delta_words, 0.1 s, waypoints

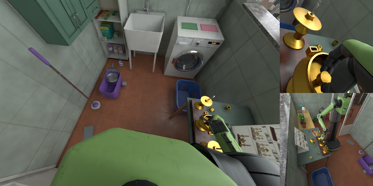R 516 716 139, 10 99 -3, 80 -7 60, 20, tips 9 28 123, 24 61 125, 8 64 124, -10 42 57. Base. Camera 886, 0 88 48, 100 0 0

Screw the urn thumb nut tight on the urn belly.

R right 0 tipnear 5 ccw 20 tipright 6 close 15t518541479i497482493m497480490r500501499 B500500500
